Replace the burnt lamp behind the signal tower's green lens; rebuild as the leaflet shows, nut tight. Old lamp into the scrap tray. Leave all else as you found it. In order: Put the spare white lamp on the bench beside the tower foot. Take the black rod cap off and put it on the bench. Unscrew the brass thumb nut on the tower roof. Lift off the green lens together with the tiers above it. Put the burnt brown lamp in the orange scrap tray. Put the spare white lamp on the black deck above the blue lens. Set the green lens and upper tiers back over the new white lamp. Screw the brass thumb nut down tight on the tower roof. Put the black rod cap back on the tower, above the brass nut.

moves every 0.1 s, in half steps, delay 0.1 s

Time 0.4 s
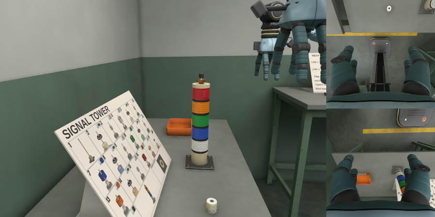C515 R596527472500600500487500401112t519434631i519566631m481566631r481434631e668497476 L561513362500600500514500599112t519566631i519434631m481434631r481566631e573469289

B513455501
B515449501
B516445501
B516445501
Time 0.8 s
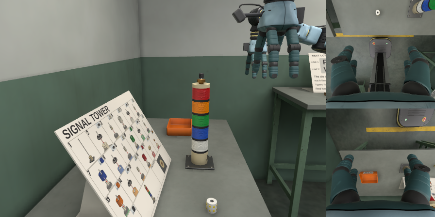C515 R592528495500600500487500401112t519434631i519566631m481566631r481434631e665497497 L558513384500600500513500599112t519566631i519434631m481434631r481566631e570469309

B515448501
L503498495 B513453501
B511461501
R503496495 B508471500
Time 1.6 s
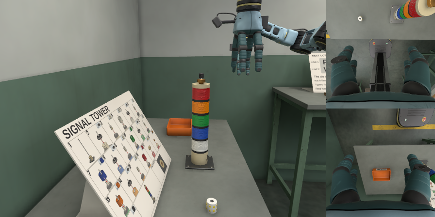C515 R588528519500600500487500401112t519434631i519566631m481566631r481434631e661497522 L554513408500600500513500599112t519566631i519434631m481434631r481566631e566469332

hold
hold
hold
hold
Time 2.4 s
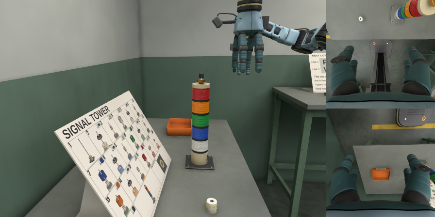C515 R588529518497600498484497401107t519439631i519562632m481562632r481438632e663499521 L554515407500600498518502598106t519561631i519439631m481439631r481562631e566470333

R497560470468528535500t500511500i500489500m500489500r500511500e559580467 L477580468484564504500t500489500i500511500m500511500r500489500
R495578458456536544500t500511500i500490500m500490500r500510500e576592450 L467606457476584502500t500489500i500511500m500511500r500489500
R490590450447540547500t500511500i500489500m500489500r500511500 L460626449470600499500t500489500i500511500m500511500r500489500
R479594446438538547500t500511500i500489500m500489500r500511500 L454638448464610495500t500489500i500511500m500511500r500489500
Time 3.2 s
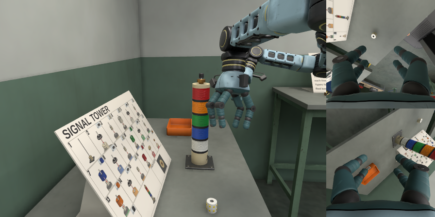C515 R576556502451570449468430436053t519467632i519536632m481536632r481464632e676525507 L540556392489594468595519523053t519534631i519465632m481465632r481536631e563487337

R378532451442496508500t500505499i500489499m500489499r500511499 L449636452461596475500t500496500i500505500m500505500r500495500
R380496448456496495500t500505499i500494499m500494499r500506499 L456620456468580476500t500494499i500508499m500508499r500492499
R391466441471500483500t500501500i500498500m500498500r500502500 L463602460473564479500t500482495i500527492m500526492r500474492
R408434432488506470500t500510498i500487497m500487497r500513497 L475576467484540488500t500500499i500501500m500501500r500499500
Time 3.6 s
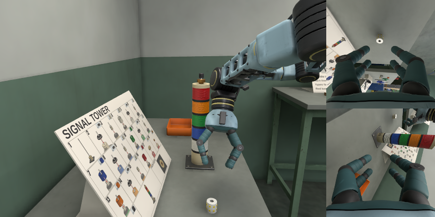C515 R555558492452552429469415459037t519474631i519527631m481527631r481473631e656528512 L531577384483588455596503471034t519526630i519475630m481475630r481525630e563496343

R422412427500512461500t500501500i500498500m500498500r500502500 L486554473491520495500t500505501
R440394425511518453500t500511497i500483495m500483495r500517495 L494530483
R451384425518522450500t500496501i500504501m500504501r500496501 L499514490500502500500t500504501
R462378427526526448500
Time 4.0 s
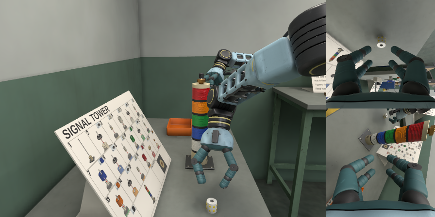C515 R543543479462565434445427460019t519482629i519517629m481517629r481483629e640519518 L529584381482586453593499463043t519530631i519471631m481471631r481529631e563500344

R466374427530530448500r500492502 Li500499500m500499500r500501500
R467374425537532450500i500504501m500504501
R468376421540534452500
R466382413545534455500e331414421 L501498498
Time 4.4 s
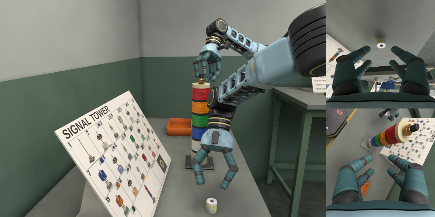C515 R538523468476586454419456461033t519475631i519525631m481525631r481475631e615512512 L529584381482587453593499462044t519530631i519470631m481470631r481530631e563500344

R465392410548532458500e348384411
R467422414550526467500e380376411
R471456423547518472500e412390413 Le500502504
R474494434543510479500e436416419
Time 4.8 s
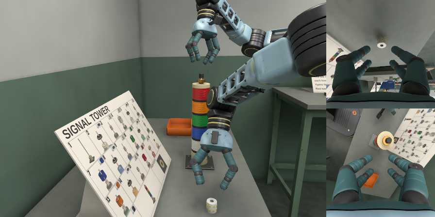C515 R532509454493598483407487467034t519475631i519525631m481525631r481475631e593493498 L529584381482587453593499462044t519530631i519470631m481470631r481530631e563500344

R475518444535506484500e453442426
R483532462524502491500e471464451
R492534479e491484481
R499526495504500500500e498492496
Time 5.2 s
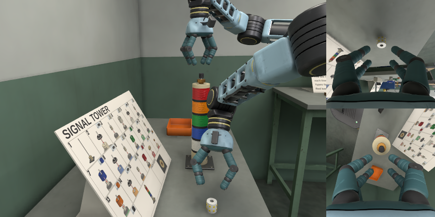C515 R528513447501600500405501468034t519475631i519525631m481525631r481475631e587485488 L529585381482587454593499462044t519530631i519470631m481470631r481530631e563500344

hold
hold
hold
hold
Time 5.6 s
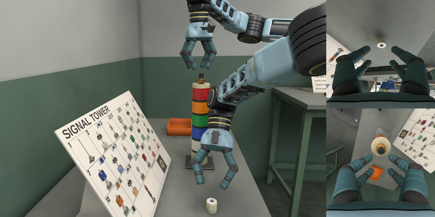C515 R528515447500600501405501468034t519475631i519525631m481525631r481475631e587485489 L529584381482587454593499462044t519530631i519470631m481470631r481530631e563500344

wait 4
R504498498 L503498499
R505498496 L504498498
hold
R505498499
hold
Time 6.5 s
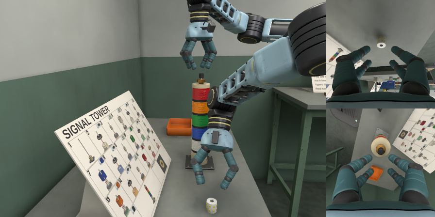C515 R528515446500600500405500468034t519475631i519525631m481525631r481475631e587485489 L529584381482587454593499462044t519530631i519470631m481470631r481530631e563499344

R503498499 L503498499
hold
R502506497t500505500i500495500m500495500r500504500 L500506496t500495500i500505500m500505500r500495500
R503520495e504498505 L498518487
R504532493t500501500i500499500m500499500r500501500e502498504 L495534476t500495500
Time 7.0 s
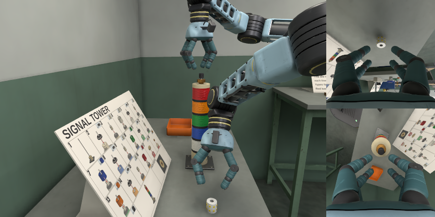C515 R528516446500600500405500468029t519477631i519523631m481523631r481477631e587485489 L529585381482587454593499462040t519528631i519472631m481472631r481528631e563500344

R504536493t500504499i500493499m500493499r500507499 L492546470t500497500i500506499m500506499r500494499
R504528493t500505500i500496500m500495500r500504500 L491550467t500499500i500501500m500501500r500499500
R502516497t500504500i500495500 L492546470
Rt500504501i500496501m500496501r500503501 L497534477i500499500m500499500r500501500
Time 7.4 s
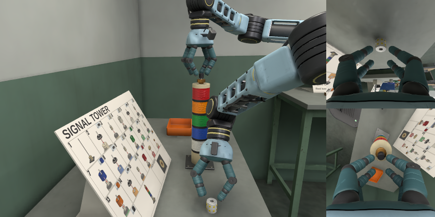C515 R529521445500600501405501468019t519482631i519518631m481517631r481482630e588486490 L527592376482587453593499462032t519524631i519476631m481476631r481524631e564504342

Rt500504500i500496500m500496500r500504500
Rt500505500i500495500m500495500r500504500 L500506496
Rt500505500i500499500m500495500r500505500
Rt500500499r500504500 Lt500490500i500505500m500505500r500495500
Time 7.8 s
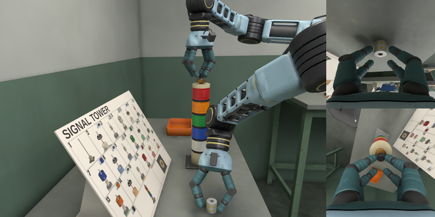C515 R529522445500600500405500468013t519486631i519515632m481513631r481485631e588486490 L527596374482587453593499462033t519525631i519476631m481476631r481524631e564506342

Rt500502499i500496499m500499499r500501500
Rt500506497i500488496m500492496r500507497 Lt500495500i500505500m500505500r500495500
Rt500512496i500481492m500486493r500513494 Li500501500m500505500r500495500
Rt500514494i500479490m500483492r500516492 Lm500505500r500495500
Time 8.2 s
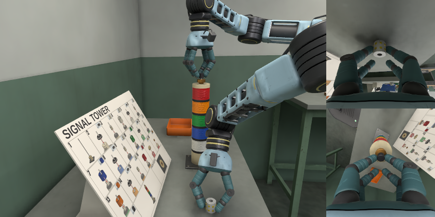C515 R529522445500600500405500468012t519487631i519514632m481508629r481490630e588486490 L527596374482587454593499462023t519518631i519478631m481480631r481520631e564506342

Rm500488494 Lt500498500i500502500m500501500r500499500
Lt500493498i500509498m500506498r500494498
Rt500509497i500485494m500494497r500506497 Lt500489496i500517494m500513495r500487495
Rt500506498i500490496m500499499r500501499 Lt500486494i500521491m500517492r500483492
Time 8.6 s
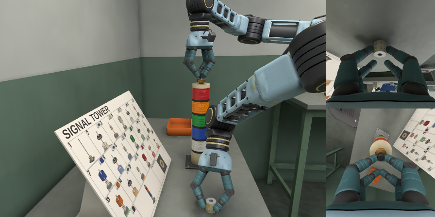C515 R529522446500600500405500468010t519488630i519514631m481504628r481493629e588486490 L527596374482587454593499462021t519517631i519479631m481485630r481515630e564506342

Lm500513494r500487494
Rm500499500r500502499 Lt500486495i500522491m500508496r500492496
Rt500506498 Lt500487495i500522492
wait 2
R504482498 L504480498
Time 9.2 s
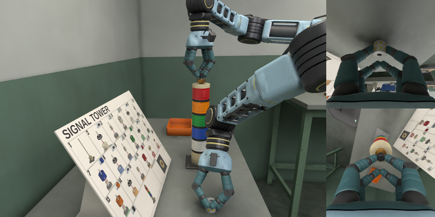C515 R529522446500600500405500468011t519487631i519514631m481506629r481492629e588486490 L527596374482587454593499462020t519516631i519480631m481494627r481506627e564506342

R503466499e500478496 L505460499502496501500
R502456513499502502500t500507498i500488496m500497499r500504499e503462499 L512436503509480505500
R502462529501504503500t500508497i500487495m500495498r500506498 L524424507516458512500
R501486558500508504500i500495498m500496498r500505499 L541422517527428518500
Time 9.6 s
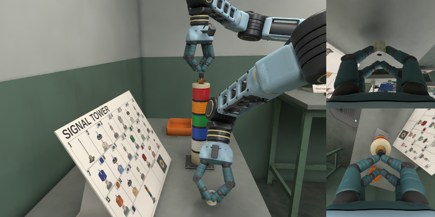C515 R529516447500600500405500469000t518492629i519506628m481505629r481492629e589481491 L529587375483588456596504472020t519516631i519480631m481494627r481506627e563500338

R499512585501510505500t500504499i500494498m500494498r500506498 L555424528533402522500
R500534586499508506500t500497501i500503501m500502501r500498501 L556440535531402518500
R502530557t500502499i500496499m500495498r500505498 L539464525522434510500
Rt500498502i500504503m500504502r500498502
